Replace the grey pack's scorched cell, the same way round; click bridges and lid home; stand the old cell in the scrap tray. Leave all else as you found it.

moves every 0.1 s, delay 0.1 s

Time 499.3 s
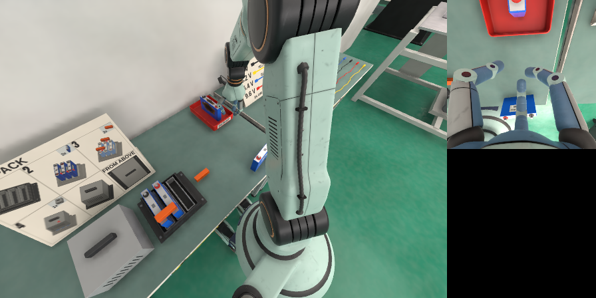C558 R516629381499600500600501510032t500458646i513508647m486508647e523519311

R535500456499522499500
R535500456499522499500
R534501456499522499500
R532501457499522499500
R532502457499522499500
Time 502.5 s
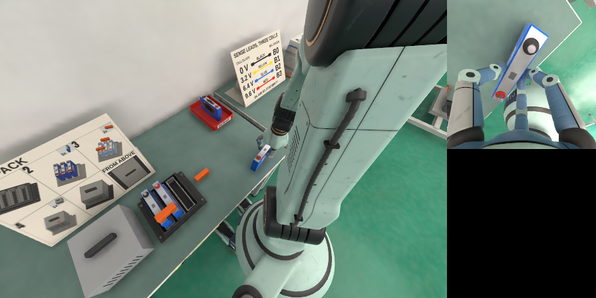C558 R550643333499600500576500435019t500463647i507504648m493504648e531509287

Rt500523491i476486479m524486479
Rt500530487i469483471m530483471
R501500500t500529488m529483473
R501499500m529483473
R500497500
R500494500
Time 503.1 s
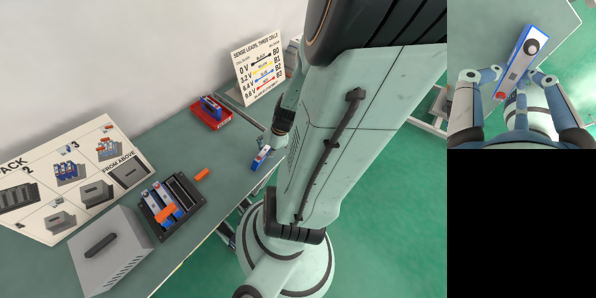C558 R550643333499600500576500435014t500466646i505503645m495503645e531509288

R500489500
R500485500
R500485500
R500489500
R500494500
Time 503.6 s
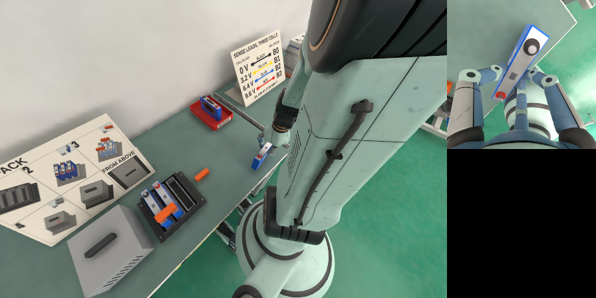C558 R550638333500600500576500435014t500466646i505503645m495503645e530508283

R500497500
R500497500
hold
hold
hold
R496497499501498500500
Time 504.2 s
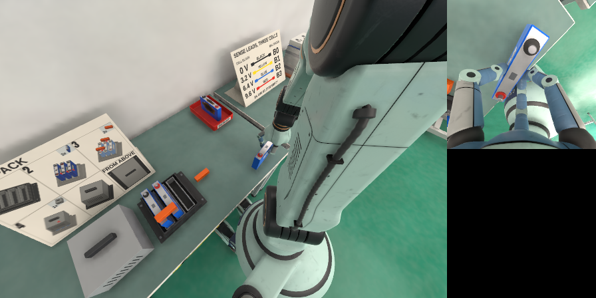C558 R550637333500600499576500435014t500466646i505503645m495503645e530508282

R491496499501496500500
R484493497500494501500
R477491496500491501500
R467489495501487501500
R458487493500483501500
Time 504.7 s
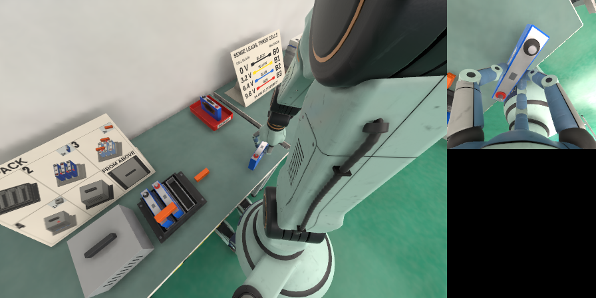C558 R544636333500600500582500442014t500466646i505503645m495503645e528507277

R452485491500481501500
R448484490500480501500
R448484486500479501500
R450484483500478501500
R451483483500478502500
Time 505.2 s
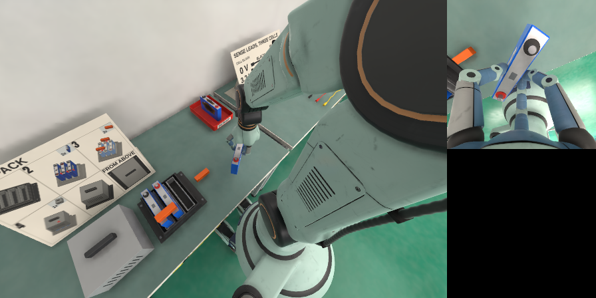C558 R518629328501600500597499475014t500466646i505503645m495503645e532506266

R451482482499478502500
R449482481499478501500
R450483479499478501500
R452483476499478502500
R454483474499478502500
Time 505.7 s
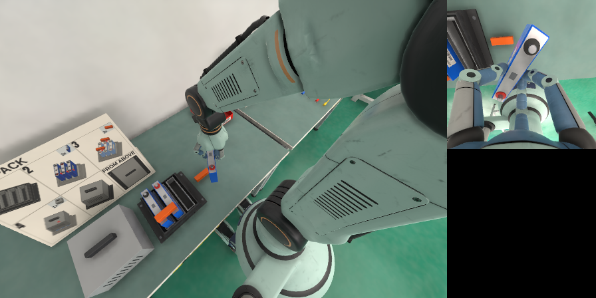C558 R490621318502600500599498517014t500466646i505503645m495503645e537506267

R455481473499477502500
R456481472499478501500
R463483474499482501500
R470485478499485501500
R478488483499488501500
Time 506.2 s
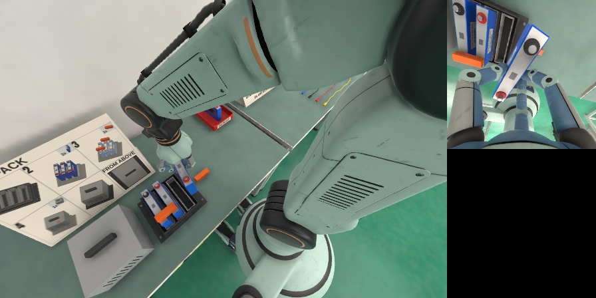C558 R467612305501600501584499554014t500466646i505503645m495503645e536506274

R484493487499491501500
R491502492499494501500
R495511496499497501500
R498523497
R500533497500499501500
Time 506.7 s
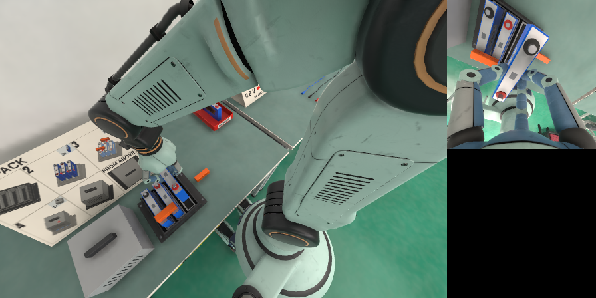C558 R459612299501600500575499566014t500466646i505503645m495503645e531507276

R501534498i471483473
R502529498
R502519499
R501510501
R500504501
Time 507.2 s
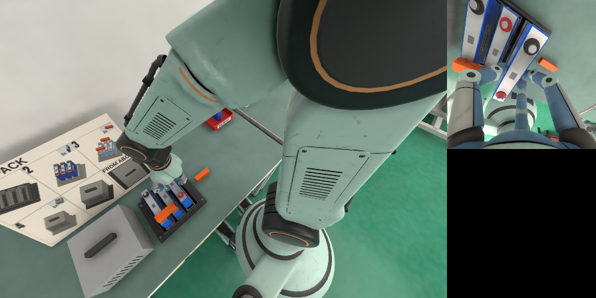C558 R459629297500600501575499566014t500466646i505503645m495503645e522509279

hold
R500498500
hold
hold
R500500499
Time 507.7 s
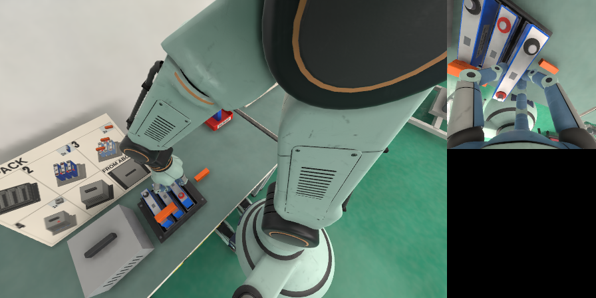C558 R459631298500600501575500566014t500466646i505503645m495503645e520509280

R501502499
R501503499
R500504500
R500504500
R500503500499500500500
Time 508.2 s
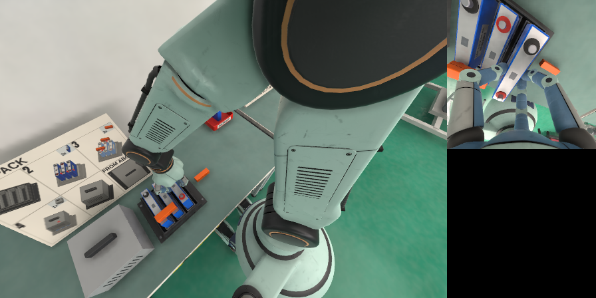C558 R459633298500600501575500566014t500466646i505503645m495503645e519510280

R500501500
hold
hold
R499503501
R499507501
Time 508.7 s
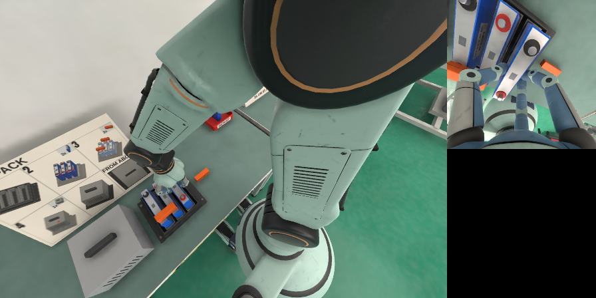C558 R459634297500600500575500567014t500466646i505503645m495503645e518510281

R500511501
R500511501
R500509500
R500505500
hold
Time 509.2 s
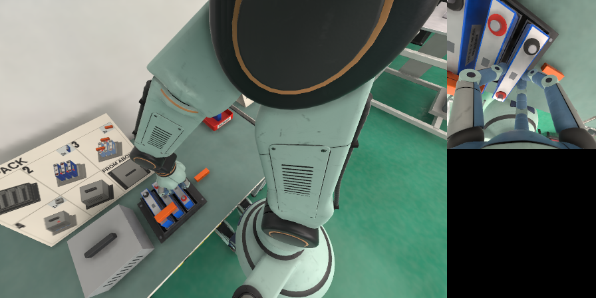C558 R459641298500600500575500566014t500466646i505503645m495503645e513511283

hold
hold
R500502499t500497500i504502501m495502501
Rt500495500i507504501m493504501
Rt500494500
Rt500495500i506502501m494502501
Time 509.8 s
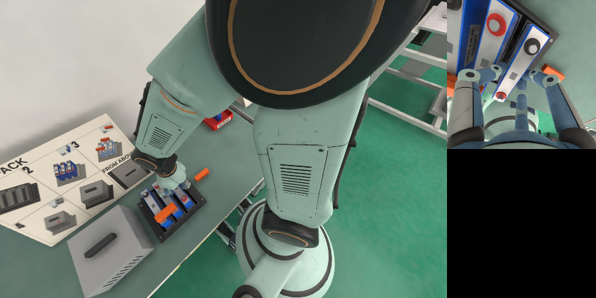C558 R459641298500600500575500566020t500464646i507505646m492505646e513512283

R500501500t500497500
Rt500499501i501500501m499500501
Rt500501501
Rt500503501i499500500
Rt500504501m501500500
Rt500504500
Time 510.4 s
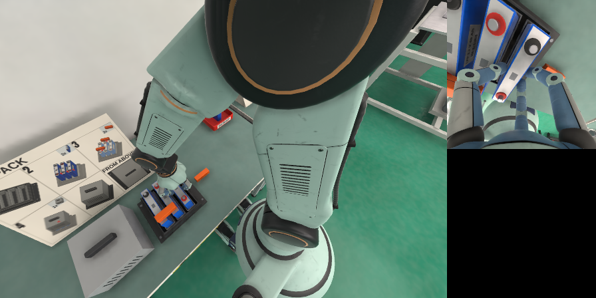C558 R459641298500600500575501566027t500465646i512507647m487507647e513512283

Rt500503499
Rt500502498
R500500500t500501497
R500494500t500500497
R500487500t500499498
R501479500
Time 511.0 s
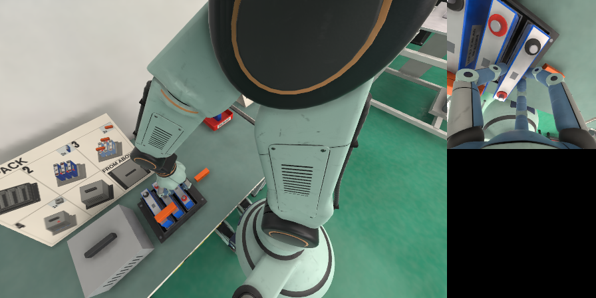C558 R459640298500600500575500566026t500465644i512507647m488507647e513511282

R501474501500498500500t500501502
R503477505500492500500t500499503
R506484508500484499500t500498503
R508490512500476500500
R509496515500471500500
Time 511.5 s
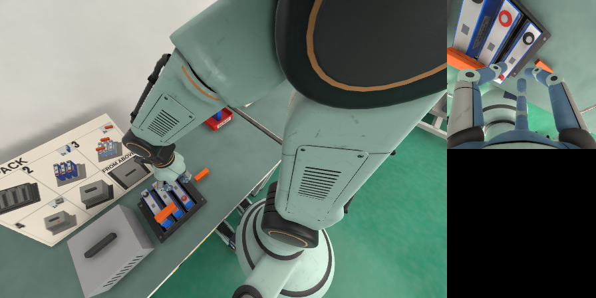C558 R461629300500600500562500579027t500464646i512507647m488507647e522509279

R510501516500469500500t500499500
R510504516500467500500
R510509516500467500500
R510514516500468499500
R510520516500468499500
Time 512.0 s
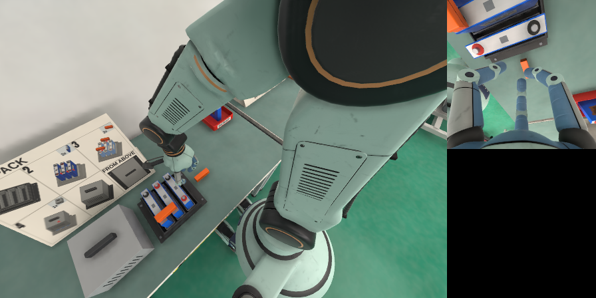C558 R467631309500600499507501600028t500463647i512507647m488507647e524508280

R510524517500467500500
R511526516501467500500
R511526515501468500500
R509527514500471500500
R507526513500477500500
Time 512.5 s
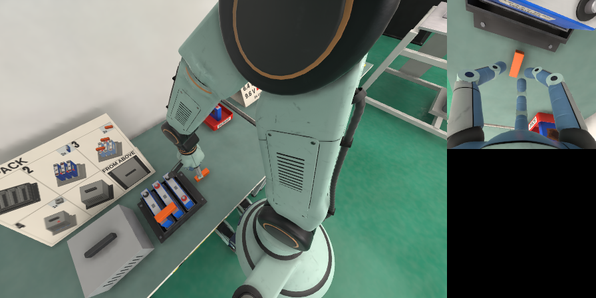C558 R473645317501600499449501586028t500463647i512507647m488507647e516512287

R505521508501486500500
R503513502501494500500
R501507500
R500503500500499500500
R500501500
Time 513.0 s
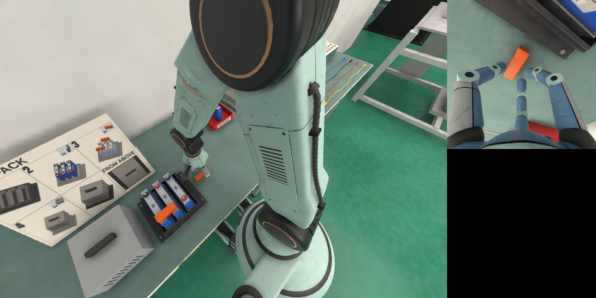C558 R475653320501600500434501575028t500463647i512507647m488507647e509515293

hold
hold
R500504499500501500500
R500509498
R500513499
R500514499
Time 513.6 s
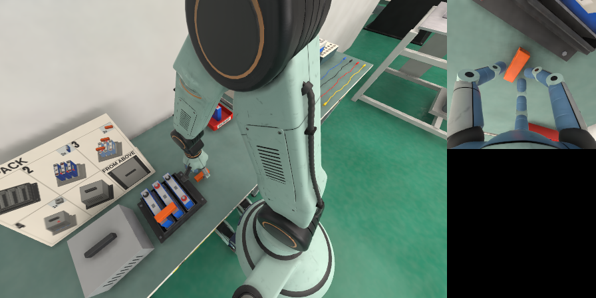C558 R475655319501600499434501575028t500463647i512507647m488507647e508516294

R500512500500501501500
R500509500
R500505500
hold
hold
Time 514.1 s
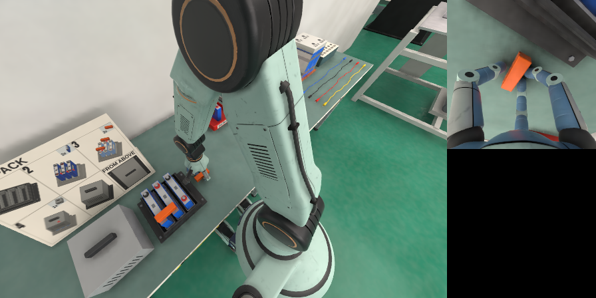C558 R475661319500600499435501576028t500463647i512507647m488507647e504519297

Rt500505500i495497500m505497500
hold
Rt500505500i495497500m505497500
Rt500505500i495497499m506496499
Rt500505500i496497499
Rt500505499i494496496m507496496
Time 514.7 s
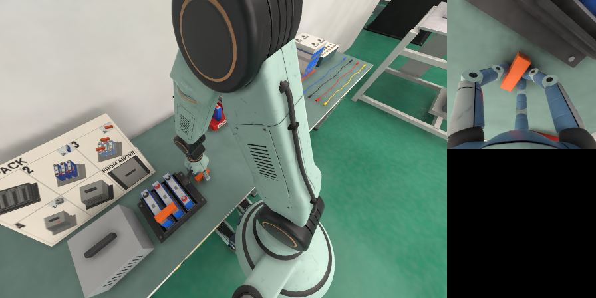C558 R475661319500600499435501576017t500468647i507505647m493504648e504519297

Rt500515494i481489486m519489485
Rt500525488i471483474m529483473
Rt500528487i468482471m531482470
Rt500527487m531482471
hold
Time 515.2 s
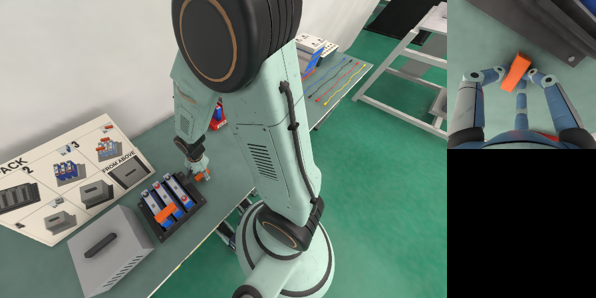C558 R475661319500600499435501576011t500471646i505503646m495503646e504519297

R500498500
R500495500
R500491500
R500488500
R500490500
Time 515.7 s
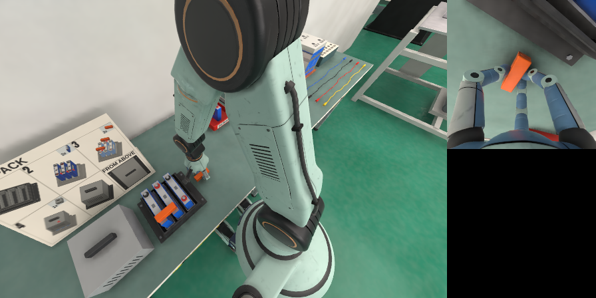C558 R475659319500600499435500576011t500471646i505503646m495503646e506518296

R500494500
R500497500
R500498500
hold
hold
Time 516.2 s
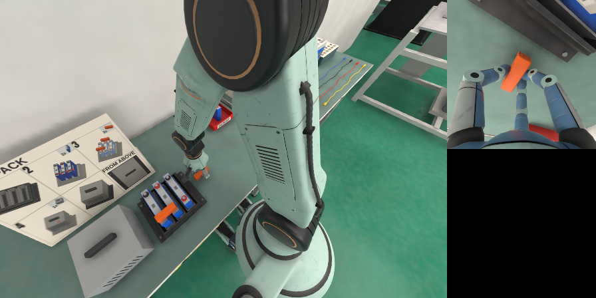C558 R475655319500600499435500576011t500471646i505503646m495503646e508516294

hold
R500495500
R498488499
R494478497
R489469495
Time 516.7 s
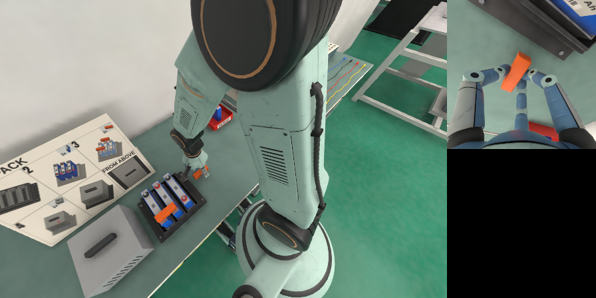C558 R474652319500600499435500576011t500471646i505503646m495503646e510515292

R484461492
R480459490499500499500
R474462486
R467469483
R460480481498500500500
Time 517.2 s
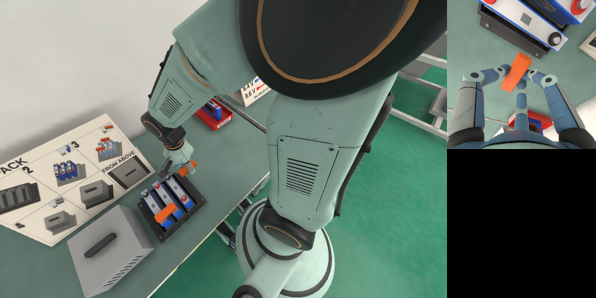C558 R463631314501600499435501576011t500471646i505503646m495503646e518510283

R458490480
R462496482
R469499485499500500500
R479503490
R490507494
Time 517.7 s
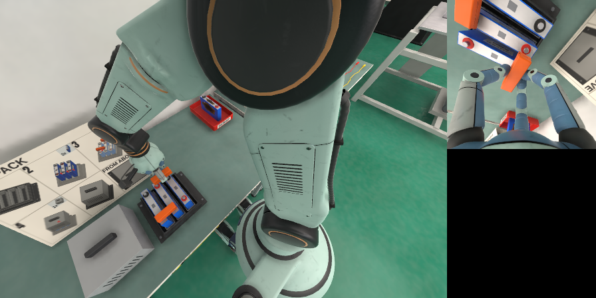C558 R443627305502600497435503576011t500471646i505503646m495503646e510513284

R496510497
R499511499
R500507500
R500503500
hold
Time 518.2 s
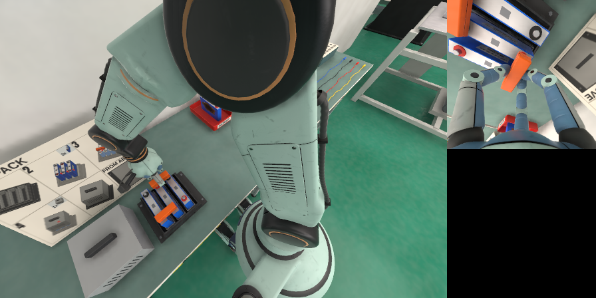C558 R441631304501600497435503576011t500471646i505503646m495503646e506515285

hold
R500502501
R500504501500499499500
R500505500
R500505500
R501504500
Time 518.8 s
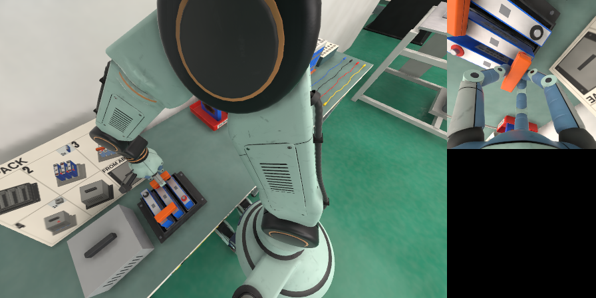C558 R441633304502600497434504575011t500471646i505503646m495503646e504515286

R501504500
hold
R500501500
hold
hold
